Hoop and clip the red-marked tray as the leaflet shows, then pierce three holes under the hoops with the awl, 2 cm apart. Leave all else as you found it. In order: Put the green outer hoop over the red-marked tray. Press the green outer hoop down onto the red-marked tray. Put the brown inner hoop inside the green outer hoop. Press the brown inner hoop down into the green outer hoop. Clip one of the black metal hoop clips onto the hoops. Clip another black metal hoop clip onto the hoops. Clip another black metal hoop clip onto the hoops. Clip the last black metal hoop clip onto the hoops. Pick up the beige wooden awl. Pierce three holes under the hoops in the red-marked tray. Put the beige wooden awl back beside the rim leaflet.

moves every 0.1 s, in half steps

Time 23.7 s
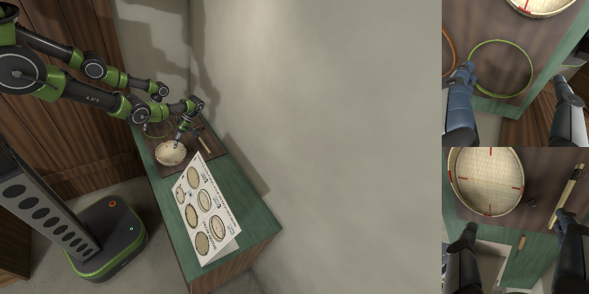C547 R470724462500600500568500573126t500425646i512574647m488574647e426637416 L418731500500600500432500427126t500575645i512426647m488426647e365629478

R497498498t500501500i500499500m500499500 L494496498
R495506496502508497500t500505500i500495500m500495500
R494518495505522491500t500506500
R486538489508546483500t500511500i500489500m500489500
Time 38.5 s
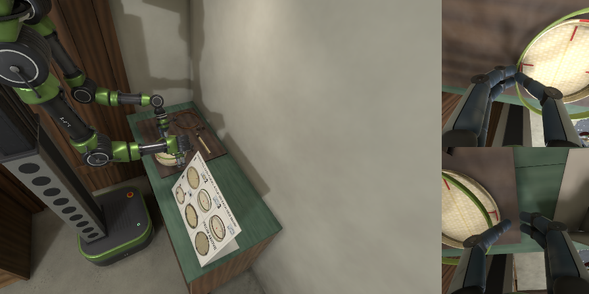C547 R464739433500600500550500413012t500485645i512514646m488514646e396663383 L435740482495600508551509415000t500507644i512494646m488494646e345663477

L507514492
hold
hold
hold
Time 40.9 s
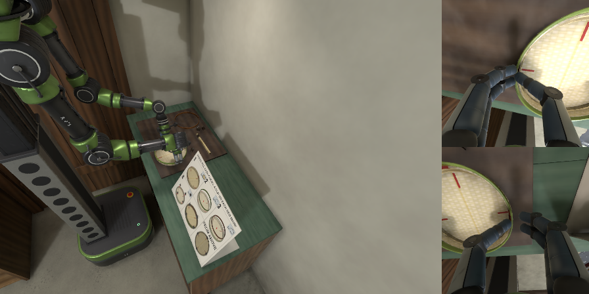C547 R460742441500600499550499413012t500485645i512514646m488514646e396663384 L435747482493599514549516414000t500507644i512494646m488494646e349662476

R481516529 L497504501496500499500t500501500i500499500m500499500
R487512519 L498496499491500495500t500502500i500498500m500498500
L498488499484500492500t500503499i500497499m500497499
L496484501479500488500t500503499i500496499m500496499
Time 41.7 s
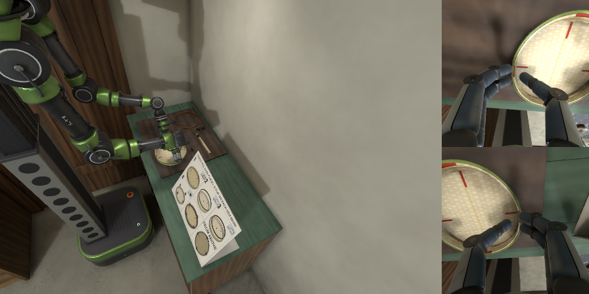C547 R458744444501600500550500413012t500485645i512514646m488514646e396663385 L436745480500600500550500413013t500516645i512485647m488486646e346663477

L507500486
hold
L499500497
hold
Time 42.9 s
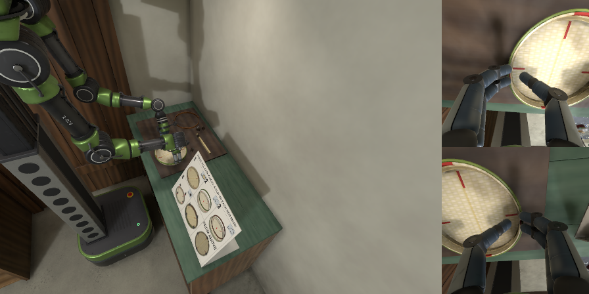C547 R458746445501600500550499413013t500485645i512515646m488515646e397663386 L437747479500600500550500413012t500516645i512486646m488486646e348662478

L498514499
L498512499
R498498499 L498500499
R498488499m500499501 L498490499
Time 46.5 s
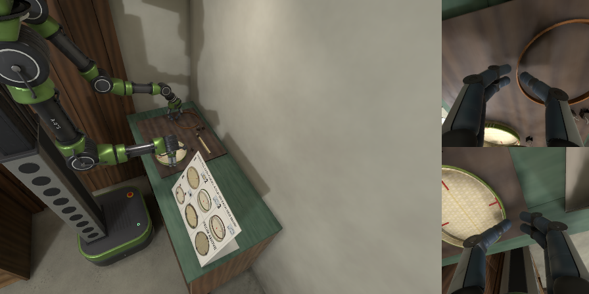C547 R455739434500600500526500403013t500485645i512515647m488514647e384664378 L441747537491600498596509525015t500516645i512485647m488484647e360658492

L499536497
L500534500t500496500i500505500m500505500
L500524500i500506500m500506500
L498514499t500496500
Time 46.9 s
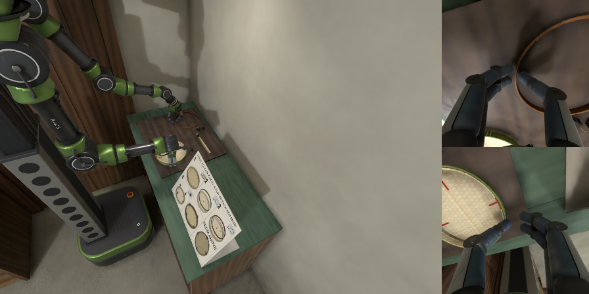C547 R455739434500600500526500403013t500485645i512515647m488514647e384664378 L442752537491600498596509525008t500513645i512489647m488488647e363656494

L496506499t500495500i500506499m500506499
Li500506500m500506500
Lt500496500m500505500
L494498498t500495500i500504500m500504500
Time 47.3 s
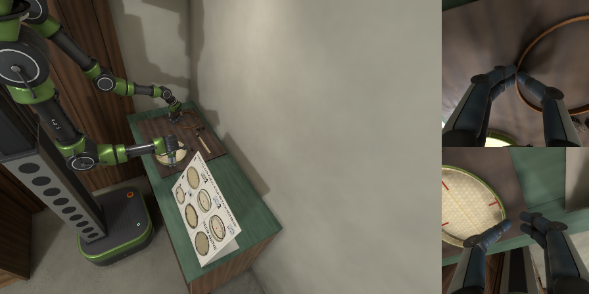C547 R455739434500600500526500403013t500485645i512515647m488514647e384664378 L442752537492600498596508525000t500511646i512493647m488494647e363656494

L494476498t500493497i500505497m500504497
L494448498t500481490i500515492m500514493
L499418497t500471480i500524485m500523486
L498408489498506499500t500470478i500526484m500525485
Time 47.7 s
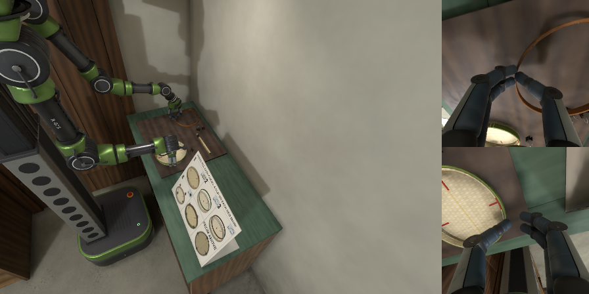C547 R455739434500600500526500403013t500485645i512515647m488514647e385664378 L442744537492600498596508525000t500507644i512495646m488494646e360658492

L500428466500526500500t500470480m500526485
L499458438500552500500t500471481
L497484408499580502500m500526485
L498494389499598502500
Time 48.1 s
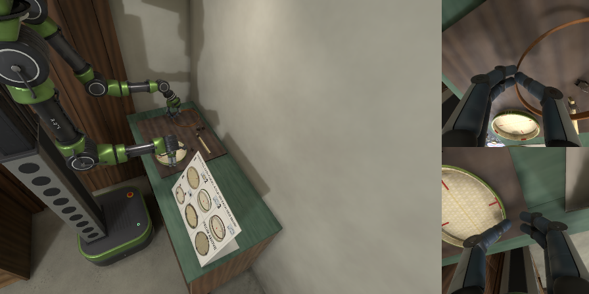C547 R455739434500600500526500403013t500485645i512515647m488514647e385664378 L441737527491600501599509495000t500507643i512495646m488494646e355660488

L497498373498610499500
L496498369498614499500
L496498365498616499500
L498496365498616499500
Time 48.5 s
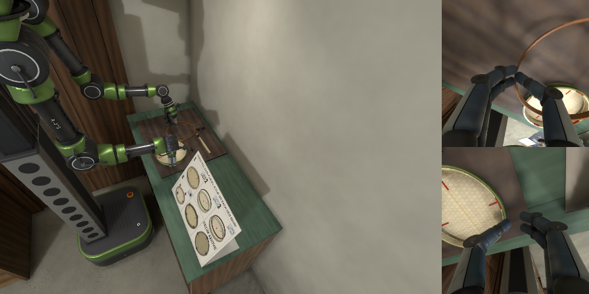C547 R455739434500600500526500403013t500485645i512515647m488514647e385664378 L441737505493600507576510436000t500507643i512495646m488494646e352661483

L498500370498610499500
L498504382497602501500
L499516410497576501500
L498524442497550501500
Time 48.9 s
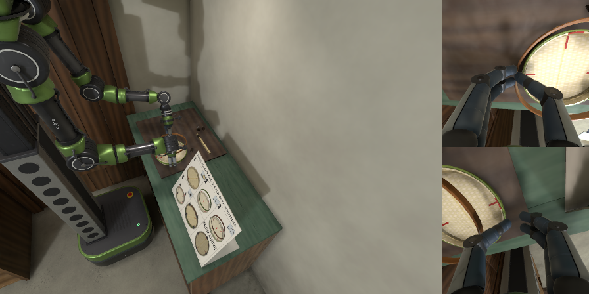C547 R455739434500600500526500403013t500485645i512515647m488514647e385664378 L441738487497600509533510406000t500507643i512495646m488494646e354661480

L498524470497526501500
L498514487
L498506495
Lt500472482i500527484m500526484
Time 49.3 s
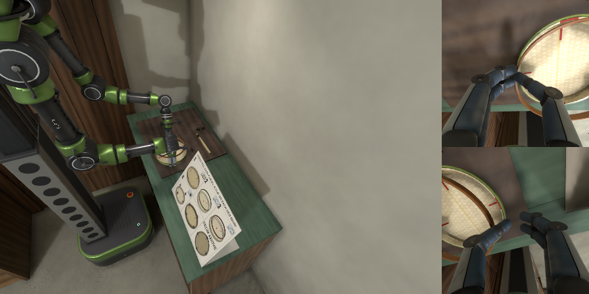C547 R455739434500600500526500403013t500485645i512515647m488514647e385664378 L441741485498600509525509404000t500507643i512495646m488494646e356660479

hold
hold
L503502492514500503500
L505506487525500507500
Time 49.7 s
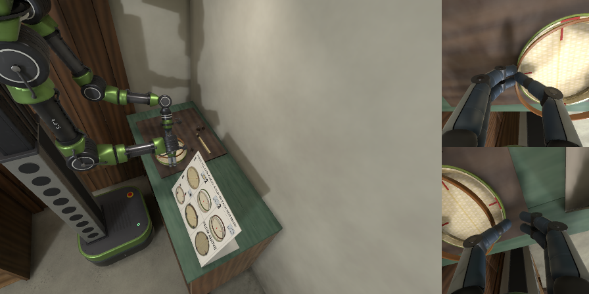C547 R455739434500600500526500403013t500485645i512515647m488514647e385664378 L441741485497599512525512404000t500507643i512495646m488494646e357660479

L505510485523500506500
L503512491
L501512496506500500500
L499514497
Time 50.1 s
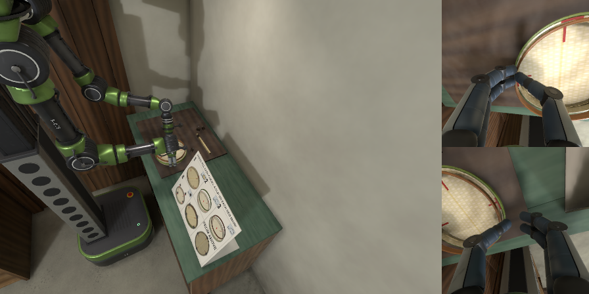C547 R455739434500600500526500403013t500485645i512515647m488514647e385664378 L442743483494598520525521406000t500507643i512495646m488494646e359660477

L497514497
R496500505 L498512495
R492506523 L498510495498500499500
R485514541 L499510496496500499500
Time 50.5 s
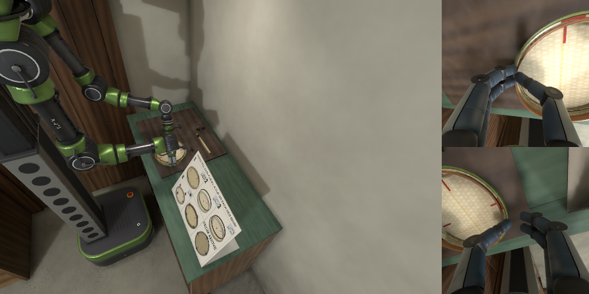C547 R455740435500600500526500403013t500485645i512515647m488514647e385664378 L442745483494598520525521406000t500507643i512495646m488494646e359660477

R482518549 L501510498494500498500
R483520547 L500512500t500479488i500521488m500521489
R486518539 L497508501496500499500t500492497i500508497m500507497
R488516532 L497502501496500499500t500501500i500499500m500499500
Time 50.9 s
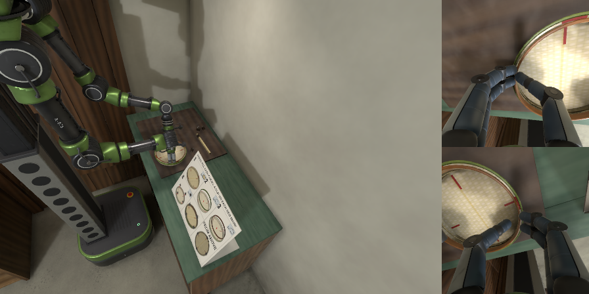C547 R452743443500600499526499403013t500485645i512515647m488514647e387664380 L442747482495598518525518405000t500508644i512495646m488494646e360659478

R493512521 L497498501489500496500t500502500i500498500m500498500
L497492503481500495500t500503499i500496500m500497500
L497486503473500492500t500503500i500496500m500496500
L497484501471500492500t500506501i500493500m500493500
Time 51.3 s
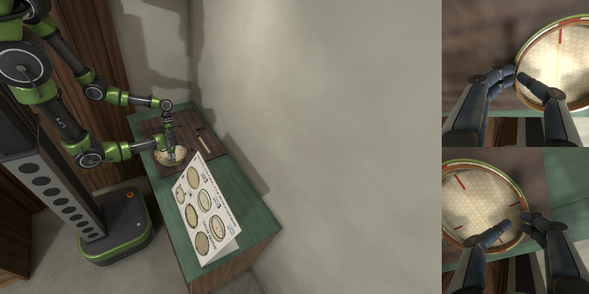C547 R452745445500600500526500403013t500485645i512515647m488514647e388664381 L442746483498600507526507404004t500512644i512490646m488490646e359660479

L495488490479500494500m500495500
L497494480t500503501
L497496478
L498498482m500499500
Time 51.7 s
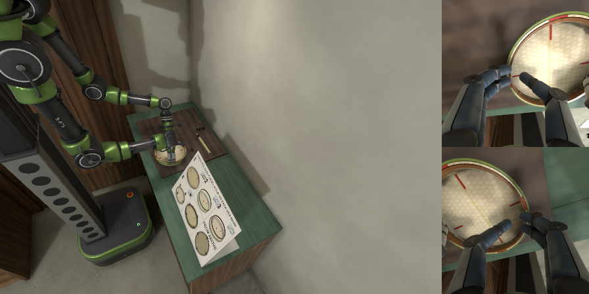C547 R452745445500600500526500403013t500485645i512515647m488514647e388664380 L442745480500600500526500403013t500516645i512485646m488486646e358660480

hold
hold
hold
R498498499
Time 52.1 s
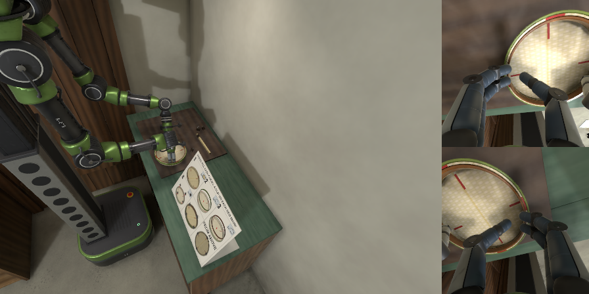C547 R452745445500600500526500403013t500485645i512515647m488514647e388664380 L442745479500600500526500403013t500515645i512485646m488486646e358660479

hold
hold
R501506498 L501506498
R503512497 L501512498
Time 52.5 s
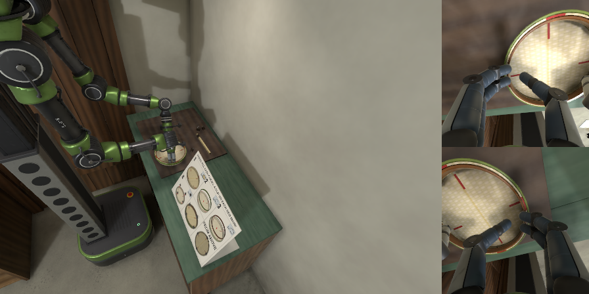C547 R452745445500600500526500403013t500485645i512515647m488514647e388664381 L442745479500600500526500403013t500515645i512485646m488485646e358660479

R503516497 L501516496
R501514498 L501516498
R500512500 L499514497
R498512499m500501500 L496514499m500499501
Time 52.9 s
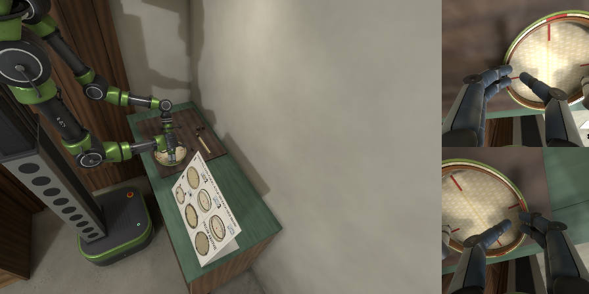C547 R452747445500600500526500403011t500485645i512513646m488513646e389664381 L443747479500600500526500403012t500515645i512487645m488487645e359659480

hold
R499508497i500502501 Li500498502
R499496497500500500500m500503501 L496496501i500497502m500497502
R499484497i500504502 L496486501m500496503
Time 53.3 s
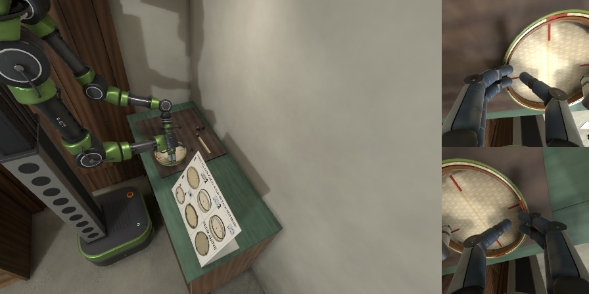C547 R452747445501600500526500403011t500485645i512512646m488513646e389664381 L443747479500600500526500403011t500515645i512488646m488488646e360659480

R499482497m500504501 L496484499i500496503m500495503
R498484499i500504501m500503501 L496486499i500496502m500495502
Ri500501500m500501500 Li500499500m500499500
Ri500499499m500499500 Li500501499m500501499
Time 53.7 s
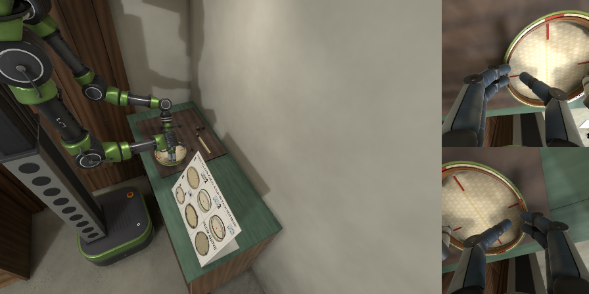C547 R452745445501600500526500403014t500485645i512516647m488516647e388664381 L442745479500600500526500403015t500515645i512484648m488484648e358660479

hold
Ri500499500
R499488497 L500488500500502500500
R498468495500502500500 L499468502500504500500
